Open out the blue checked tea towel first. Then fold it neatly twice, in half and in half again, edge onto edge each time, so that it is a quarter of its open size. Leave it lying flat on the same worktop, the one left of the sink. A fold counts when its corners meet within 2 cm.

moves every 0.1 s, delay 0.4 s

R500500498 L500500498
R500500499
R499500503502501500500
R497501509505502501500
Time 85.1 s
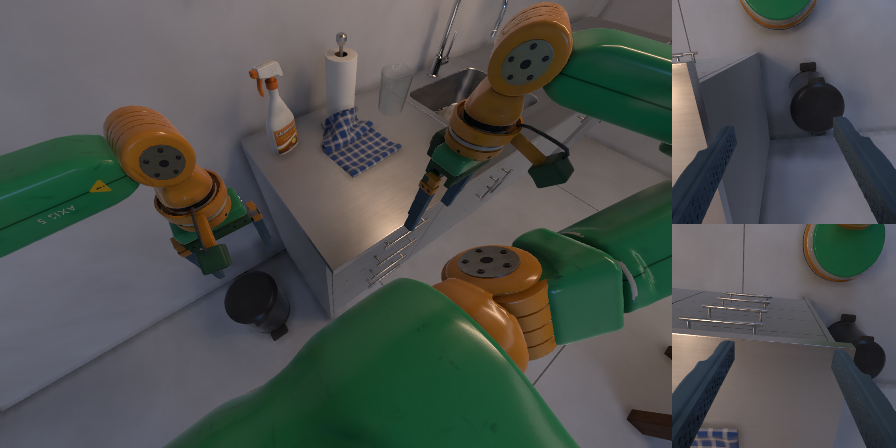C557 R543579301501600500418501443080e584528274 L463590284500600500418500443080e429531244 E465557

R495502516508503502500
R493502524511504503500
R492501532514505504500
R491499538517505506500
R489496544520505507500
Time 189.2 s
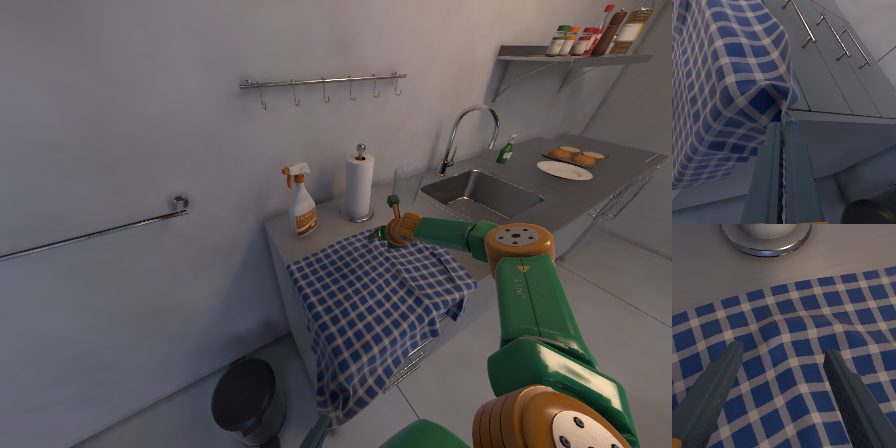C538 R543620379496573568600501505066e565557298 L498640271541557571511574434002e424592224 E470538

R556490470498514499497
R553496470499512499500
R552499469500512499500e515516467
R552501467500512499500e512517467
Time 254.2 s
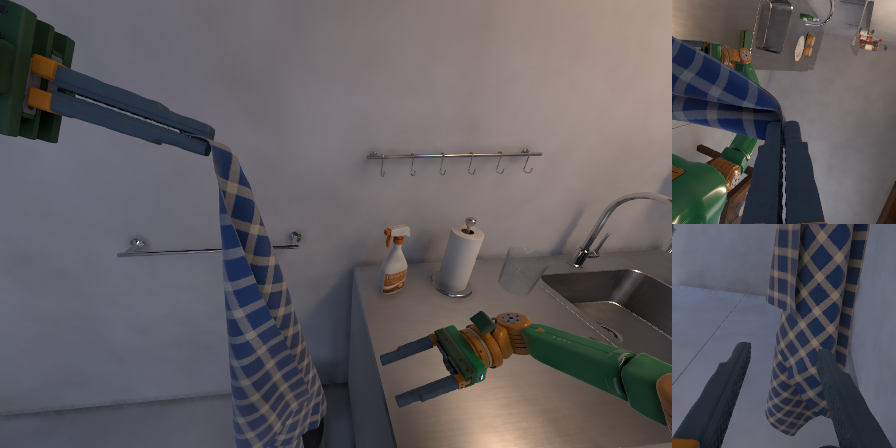C528 R525605298405524481480500598054e589565266 L475509295591538516531411535002e435525256 E495528

hold
hold
hold
hold
hold
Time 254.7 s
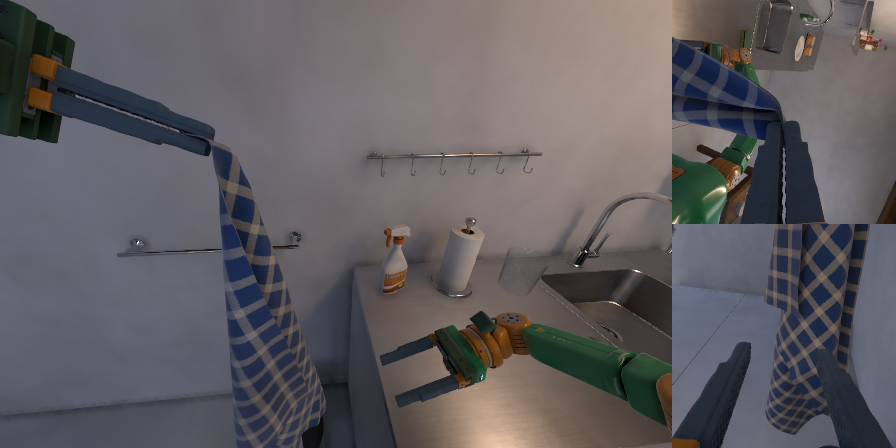C528 R525605298405524481480500598054e589565266 L475509295591538516531411535002e435525256 E495528

hold
hold
hold
hold
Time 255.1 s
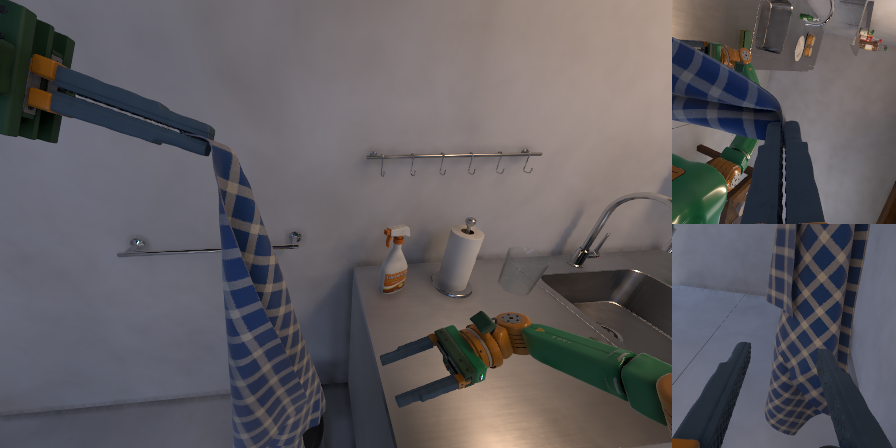C528 R525605298405524481480500598054e589565266 L475509295591538516531411535002e435525256 E495528

hold
hold
hold
hold
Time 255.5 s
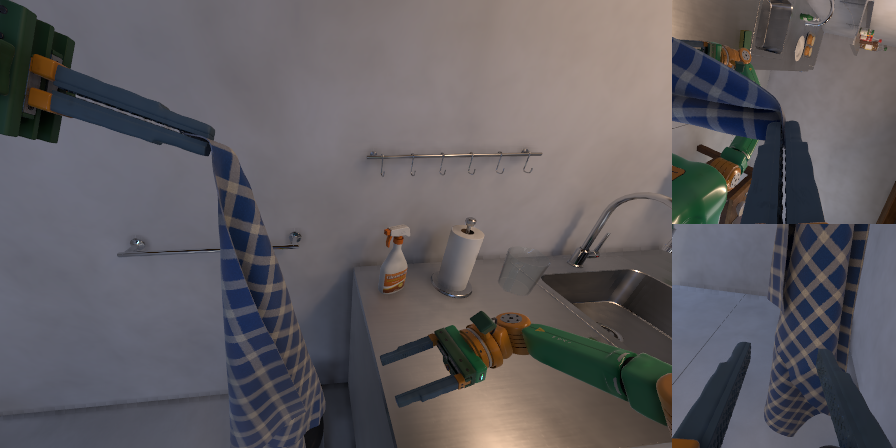C528 R525605298405524481480500598054e589565266 L475509295591538516531411535002e435525256 E495528

R488502495500499501493
R476504491500499502486
R467506487500499502500
R464507485500499502492
R462507485499499503500
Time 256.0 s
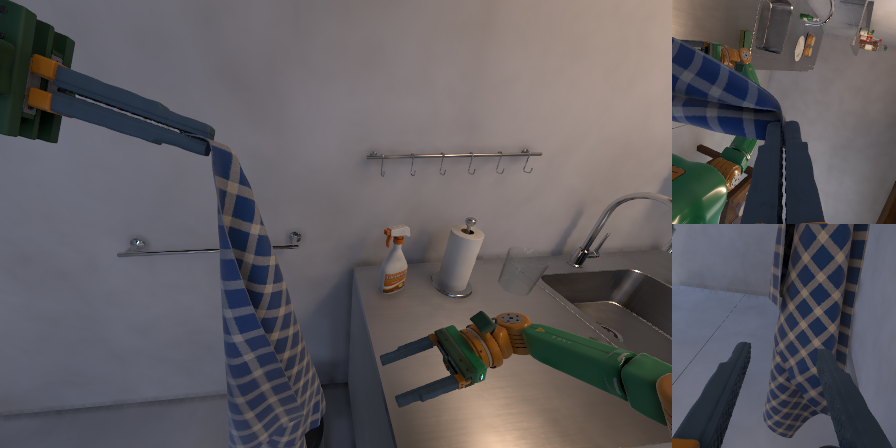C528 R525605297405524481480500598054e589565266 L475509295591538516531411535002e435525256 E495528

R463506486499499503495
R468505488500499502500
R475505489500499502500
R485503493
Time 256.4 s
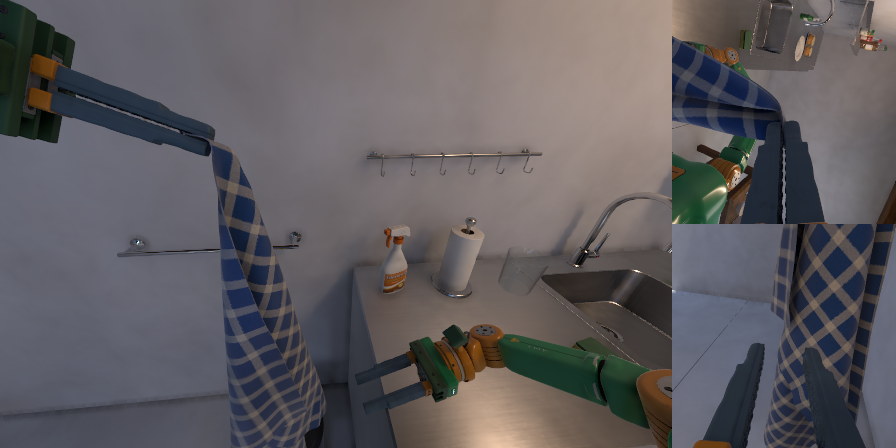C528 R511608293404521479478500598032e587567267 L475509295591538516531411535002e435525256 E495528

hold
hold
hold
hold
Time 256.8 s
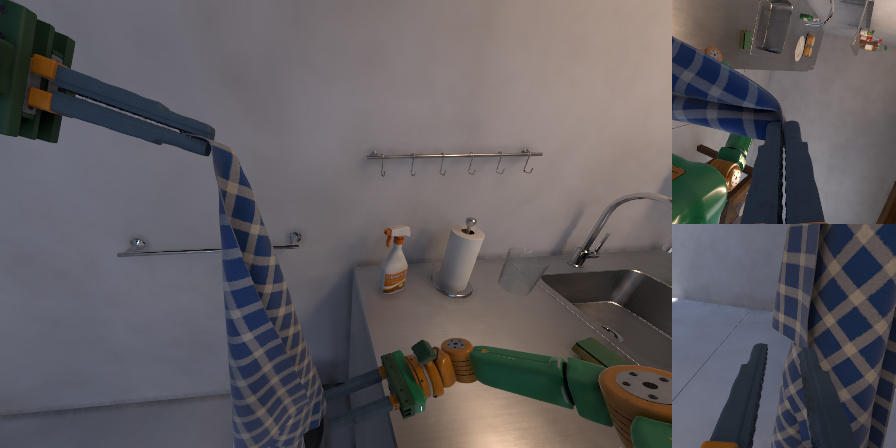C528 R499610289404517477476500597027e583571270 L475509295591538516531411535002e436525256 E495528

hold
hold
hold
hold
hold
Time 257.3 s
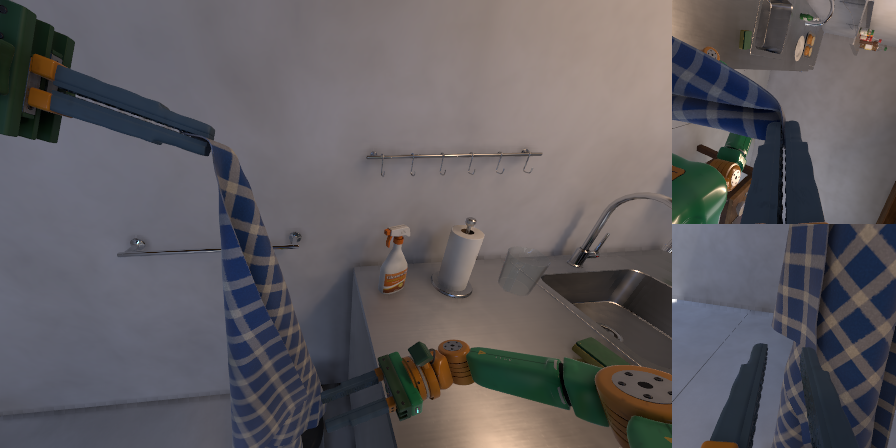C528 R498610289404517477477500597027e583571271 L475509295591538516531411535002e435525256 E495528

hold
hold
hold
hold
hold
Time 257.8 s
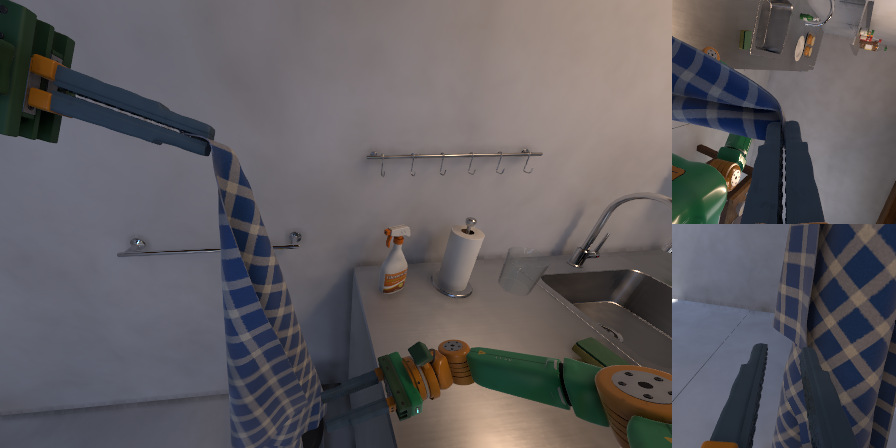C528 R498611289404517477477500597027e583571271 L475509295591538516531411535002e436525256 E495528

hold
hold
hold
R497501501
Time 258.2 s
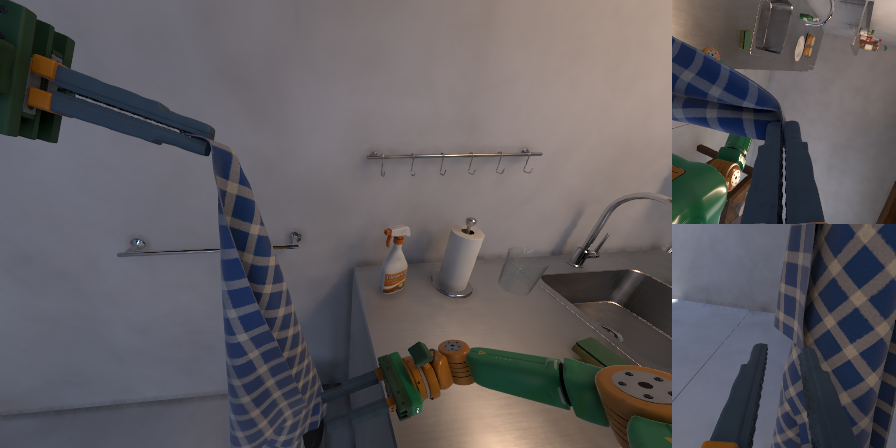C528 R498611289404517477477500597027e583571271 L475509295591538516531411535002e436525256 E495528

R493502503
R490503504
R489503503
R489503501
R490502498
R490502496
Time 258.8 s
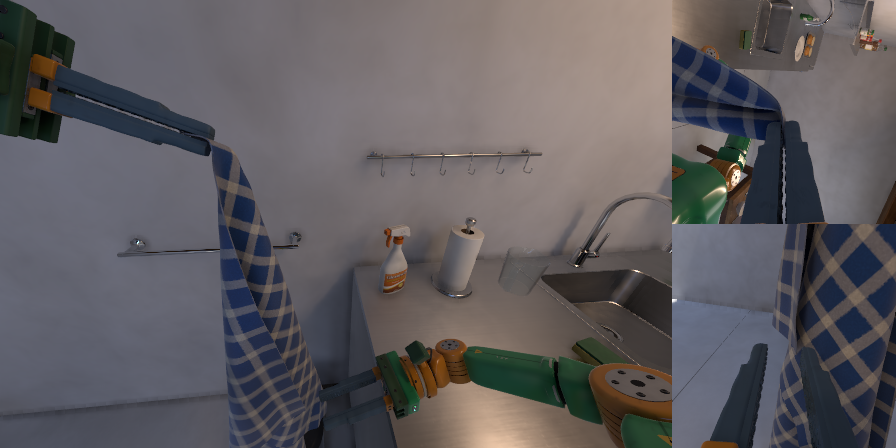C528 R497611290404517477477500597027e581572272 L475509295591538516531411535002e435525256 E495528

R489502496
R489502496
R489501496
R490501496
